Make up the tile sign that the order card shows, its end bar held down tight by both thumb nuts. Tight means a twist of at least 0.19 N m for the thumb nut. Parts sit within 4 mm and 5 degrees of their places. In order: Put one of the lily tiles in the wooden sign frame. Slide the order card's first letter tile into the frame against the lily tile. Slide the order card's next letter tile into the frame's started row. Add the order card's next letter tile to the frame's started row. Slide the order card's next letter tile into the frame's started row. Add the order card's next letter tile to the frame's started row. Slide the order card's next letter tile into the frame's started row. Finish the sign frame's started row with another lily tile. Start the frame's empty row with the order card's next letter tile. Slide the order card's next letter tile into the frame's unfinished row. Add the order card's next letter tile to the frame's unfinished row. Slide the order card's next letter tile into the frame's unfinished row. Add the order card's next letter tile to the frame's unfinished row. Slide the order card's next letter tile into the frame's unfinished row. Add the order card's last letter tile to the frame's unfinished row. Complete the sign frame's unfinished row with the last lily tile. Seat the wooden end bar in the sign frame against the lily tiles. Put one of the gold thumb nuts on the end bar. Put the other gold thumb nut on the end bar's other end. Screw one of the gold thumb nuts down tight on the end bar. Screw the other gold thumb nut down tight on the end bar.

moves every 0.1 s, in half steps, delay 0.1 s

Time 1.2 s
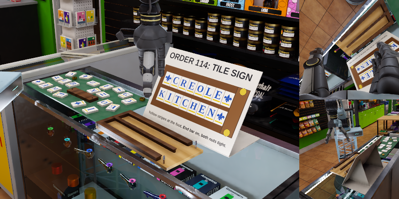C523 R502603537501600500509500600152t500408676i530590678m500590678r470590678e394493554

hold
R495500508500498500500
R486498521500496500500
R474494539500492502500
R464492558500490502500
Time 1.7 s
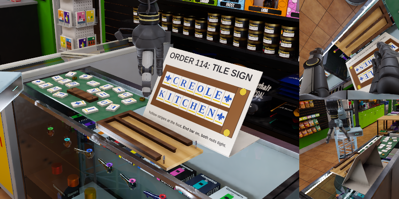C523 R501603540500600500507500600152t500408676i530590678m500590678r470590678e393493554

R451492577500486504500
R442492592500482504500
R432488605499480506500
R427488613501478506500
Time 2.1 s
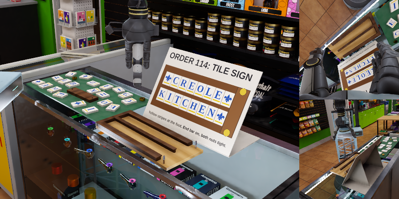C523 R491601556499600499496500600152t500408676i530590678m500590678r470590678e386488560

R425490617501478506500
R423492618501478506500
R423490620499478508500
R423490620499478508500
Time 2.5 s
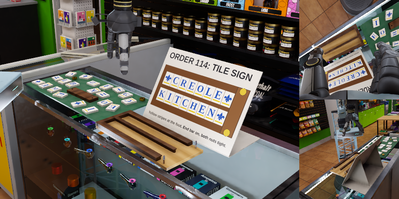C523 R475599580495600499481500598152t500408676i530590678m500590678r470590678e374484568

R425490621499478506500
R423490618499478506500
R423490620499478506500
R425492621499478508500
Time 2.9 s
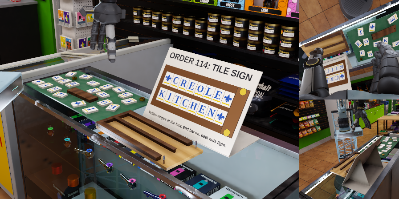C523 R460597604492600496466501594152t500408676i530590678m500590678r470590678e365481575

R425490621499478506500
R425490619499478506500
R425490619499478506500
R427490617499478506500
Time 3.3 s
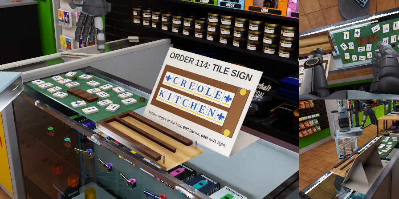C523 R444595628490599493451501587152t500408676i530590678m500590678r470590678e360480579

R432492609499480506500
R437490598499482506500
R449492581499486506500
R463492562500488504500
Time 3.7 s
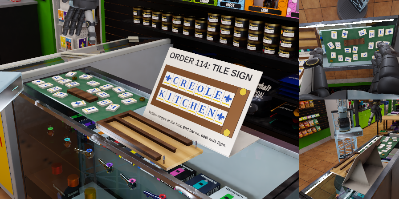C523 R431593650488599490440501580152t500408676i530590678m500590678r470590678e361480583

R473494543500492502500
R483496524
R493498513502498500500
hold
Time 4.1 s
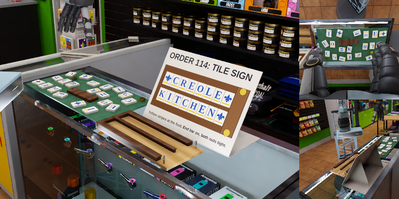C523 R426592658487599489436501577152t500408676i530590678m500590678r470590678e363481585

hold
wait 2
Ri500501500r500501500
Ri500507497r500507497
Ri500517491r500517491
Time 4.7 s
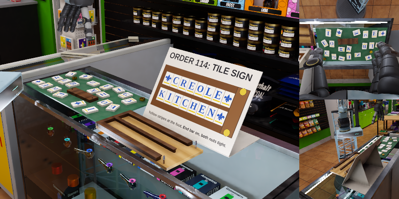C523 R426592658487599489436500577152t500408676i530591678m500590678r470591678e363481585

Ri500523487r500523487
Ri500522487r500522487
Ri500519487r500519487
Ri500512491r500512491
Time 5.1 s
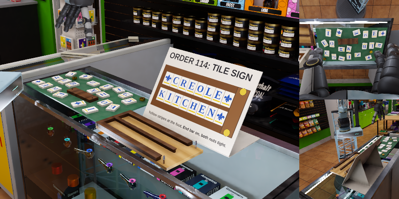C523 R426592658487599489436500577152t500407676i530616664m500590678r470616664e363481585

hold
hold
R500508496500508500500t500502500m500498500
R501518494500520500500t500506500m500495500
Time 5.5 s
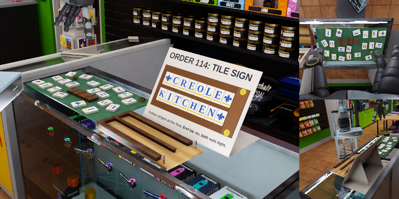C523 R426593658487599489436500577152t500407676i530624657m500590678r470624657e363481585

R499530490502536500500t500509500m500492500
R500538486502550498500t500510500m500490500
R500544480502564496500t500510499m500490499
R500548478502572496500t500509499m500490499
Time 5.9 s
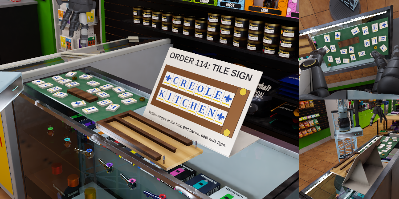C523 R426599656485599494460500592138t500418676i530625657m500579679r470625657e363481585

R501552476502580496500t500507500m500490500
R501552476503584494500t500506500m500490500
R501552474503586494500t500506500m500489500
R499552476503586494500t500507500m500488500
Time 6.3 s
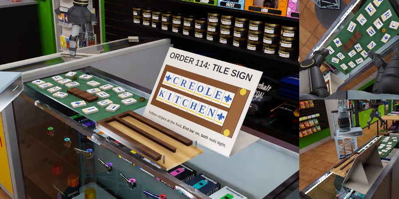C523 R426610652487599503516499599117t500426676i530625657m500567678r470625657e361480584

R499552476501588494500t500508499m500488500
R499552476499586494500t500508499m500489500
R498550478497584494500t500508500m500489500
R500548478497580494500t500508500m500489495
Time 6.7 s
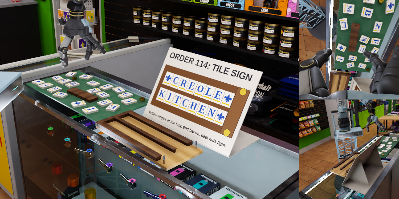C523 R426620647494599509570498572094t500435676i530625657m500553678r470625657e359480583

R500546480497576494500t500509500m500488489
R498544480496574496500t500510500m500489485
R498542480496572496500t500510500m500490487
R500542482496570496500t500510498m500496493
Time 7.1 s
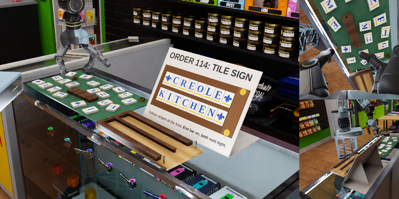C523 R426630643502600507597497525069t500445676i530625657m500537665r470625657e360480584

R500542482496570498500t500510493m500497497
R502540482496570498500t500511488
R500542482496570498500t500511484
R500542484496570498500t500505491
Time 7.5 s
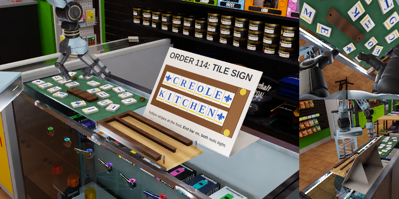C523 R427638639505600503597496476051t500459667i530625657m500533660r470625657e365481587

R500544482496572500500t500502495
R500548482496572500500t500501497
R500550482496570500500t500502498
R500548484496562502500t500500502m500498499
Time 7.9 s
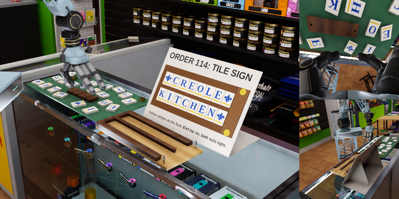C523 R427648635505600498573494432046t500463658i530625657m500533660r470625657e371484592

R501544488496552502500t500501502i500497503m500494498r500497503
R503536490496538500500t500501500i500500501m500501500r500501500
R501526494498524500500
R498516496500512500500i500501499m500503501r500501499
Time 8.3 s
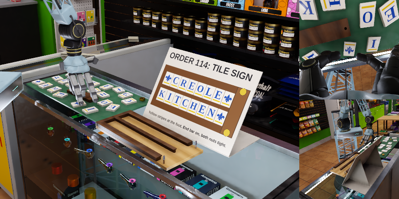C523 R427656633503600494547493412043t500464659i530624658m500531659r470624657e378487600

R500508498
hold
hold
Ri500502498
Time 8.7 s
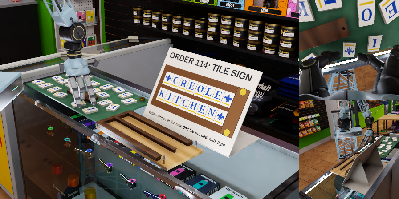C523 R427658632503600494544493410044t500465658i530623658m500532660r470623658e380488601

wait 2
R500518498
R502532498
R502536498
R502522500
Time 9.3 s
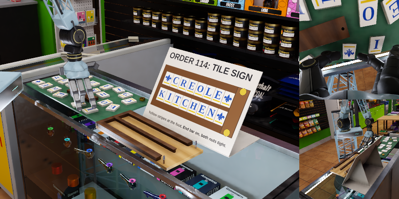C523 R427662632503600494544493410044t500465658i530623659m500532660r470623658e383490603

R498510498
hold
hold
Rt500503500i500502498m500499500
Rt500507500m500495500
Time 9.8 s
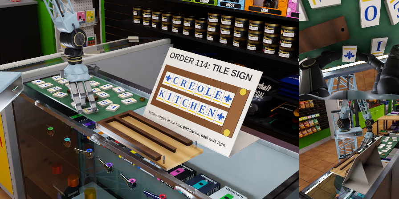C523 R427664632503600494544493410044t500465658i530623659m500532660r470623658e385491605

hold
Rm500495500
Rt500503500m500495500
Rt500503500m500495500
Rt500498500m500499500
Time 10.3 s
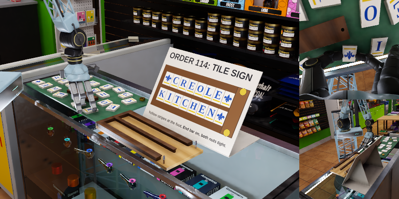C523 R427664632503600494544493410032t500471658i530622660m500527660r470623658e385491605

Rt500500498i500500499m500497498r500499501
Ri500497502r500496503
Rt500502499i500497503m500496499r500495505
Ri500499501r500495504
Ri500500499r500494504
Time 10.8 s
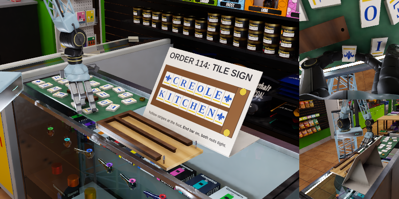C523 R427664632503600494544493410032t500471657i530616665m500526660r470620661e385491605

Ri500499501r500497503
Ri500498501
R500492500t500503499i500495504m500495498r500502498
R500478500i500496503r500498502
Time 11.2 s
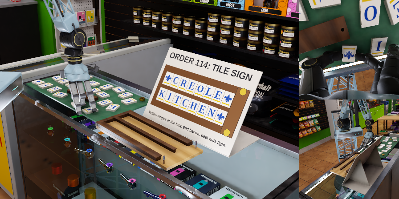C523 R427664632503600494544493410032t500471658i530617664m500526660r470614666e385491605

R503462494500498500500t500504499i500499501m500494498r500493504
R509454487500492500500r500492505
R523452474500480500500
R535456457500466500500i500499501m500494497r500493504
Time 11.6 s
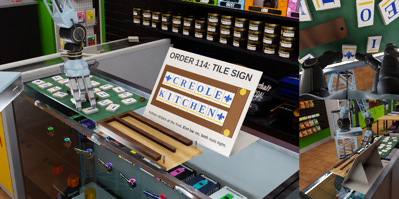C523 R428658631503600494546493411032t500471658i530611668m500526660r470608669e380488600

R548462443500454500500
R557472434500444500500r500494503
R562482430500440500500r500495502
R562490428498438500500
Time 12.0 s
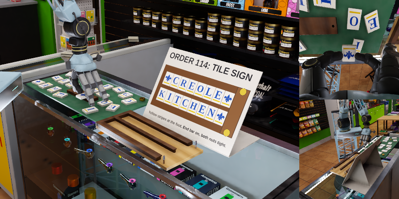C523 R438650619505600496574493433032t500471658i530608670m500526660r470601674e378485588

R562492430498438500500
R562494432500438500500
R564498432500436500500
R566500431500436500500e536512442
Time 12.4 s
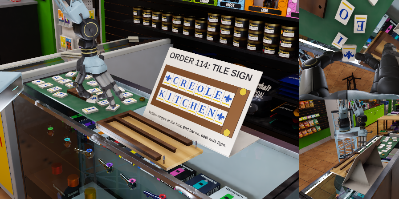C523 R449648607507600498594493465032t500471658i530608670m500526660r470598675e381486581

R568500431500436500500
R570500427500434498500
R572500427500432498500
R572500429500432498500
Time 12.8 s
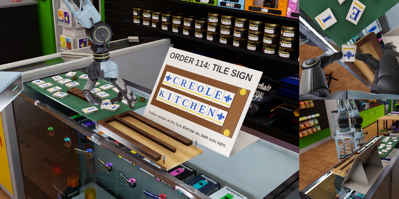C523 R465648591507600501598493516032t500471658i530608670m500526660r470598675e391490566

R576500428500430500500
R580500426500428500500
R583500424500426500500
R585500423502424498500
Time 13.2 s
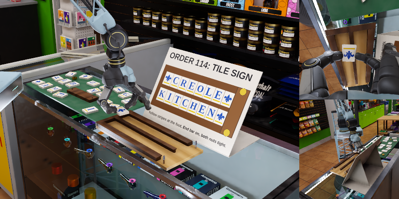C523 R480648576505600505579493561032t500471658i530608670m500526660r470598675e399497550

R589500421502422498500e545560400
R593500420502420498500e547568400
R597500422500418498500r500499501e550576409
R599502422500416498500
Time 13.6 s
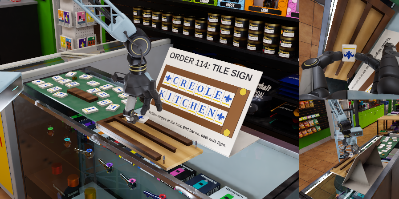C523 R496648562503600508541492591032t500471658i530608670m500526660r470598675e406506534

R599502422500416500500
R599502424500418500500
R596504430500422498500
R587510439500428498500
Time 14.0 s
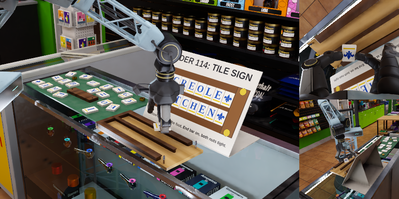C523 R518648544497600509477491597032t500471658i530608670m500526660r470597675e420529516

R574520448500438498500
R560530462500450498500
R541532474498466498500
R526526485498480498500
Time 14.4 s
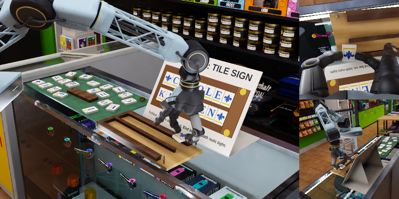C523 R531652534494599508443490581032t500471658i530608670m500526660r470597675e427542513

R513516493498490498500
hold
hold
hold
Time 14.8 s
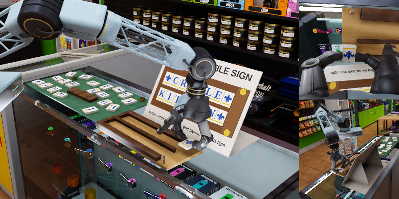C523 R534656532494600507435491575032t500471658i530608670m500526660r470597675e430547512

hold
hold
hold
hold
R500520500505500507500t500503499r500501499
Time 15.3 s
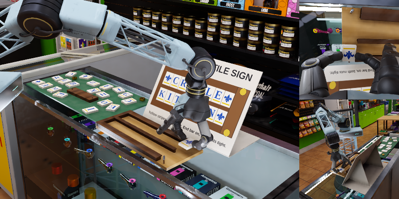C523 R534656532495600507435491575032t500471658i530608670m500526660r470597675e430546513

R500538498511500509500i500502498r500503498
R502546498509500509500i500503498m500495498r500504498
R500530500i500504497r500505498
R495514508t500502499i500506496r500504498
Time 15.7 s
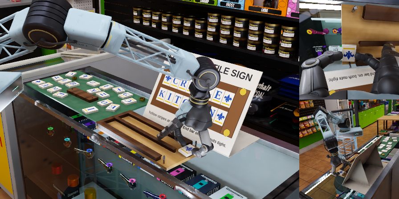C523 R534662532489599512436484575032t500471658i530608671m500526660r470601673e433553511

R491510509i500505496r500503498
R486508515r500502499
R482506520i500504497r500502499
R484504518
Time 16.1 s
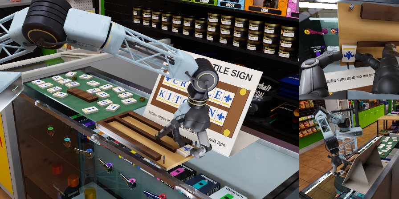C523 R533663534489599512436484575032t500470658i530609670m500526660r470606670e433553511

hold
hold
hold
R496502504t500501500i500502499m500498499
R493500507502500500500t500501500i500499500m500499500
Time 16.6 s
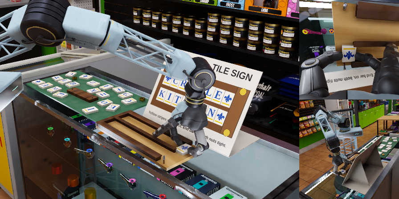C523 R531663535489599512436484575032t500470658i530612668m500526660r470607670e432551511

R491498511t500499500i500499500m500501500
R486496515502500502500e494496495
R477496526t500498500i500498502m500502500e490488497
R468498537t500498500m500502500e486478498
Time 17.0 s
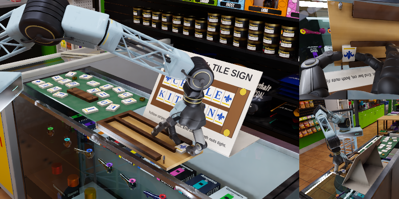C523 R530663537489599513436483575033t500470658i530611668m500526660r470607670e431551511

R459498546t500494500i500498502m500506500r500501499
R456498550t500494501i500508494r500509494
R463500540t500496500i500512491r500513491
R475500527i500510492r500513491
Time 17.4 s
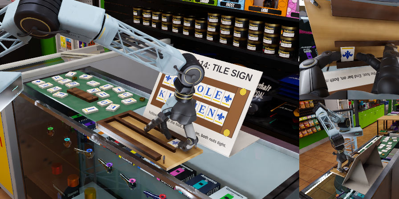C523 R522663546489599513436483575042t500465658i530611668m500531661r470609669e428545511

R487500513i500508493r500509493
R495500506i500505496r500505495
Ri500505496
Rt500501500i500505496r500504496
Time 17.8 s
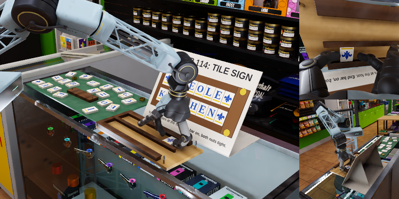C523 R519663549489598513436483575045t500464658i530620661m500533661r470622660e427542512

Rr500505496
R500492500t500501501
R500478500r500505496
R496464502500502500500r500502498
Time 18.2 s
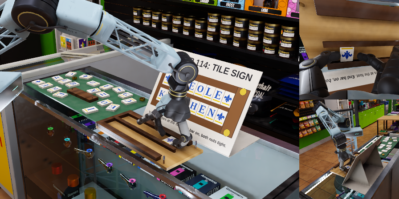C523 R519662550488598513436482575045t500464658i530624658m500533661r470623659e427542512

R485454506498508498500t500501500
R466454512498518498500
R445454522498532496500r500502498
R426464530499546494500
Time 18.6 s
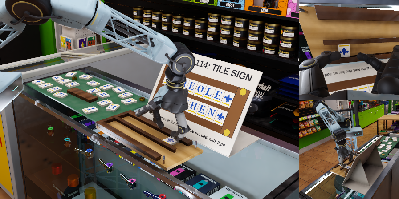C523 R516654551490599513440484578044t500465658i530624657m500533661r470623659e423535513

R411474539497556494500
R405486546497564494500
R406494554495566493500e435408565
R407498558494568495500
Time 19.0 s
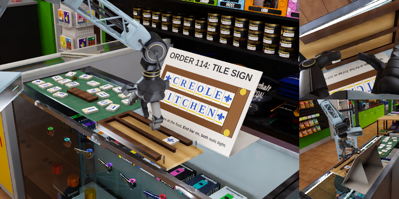C523 R500649558500599512472488595044t500465658i530624657m500533661r470623659e408516520

R411498561494566495500
R417498563492564497500
R423498564492562497500r500503497
R437498564492558499500
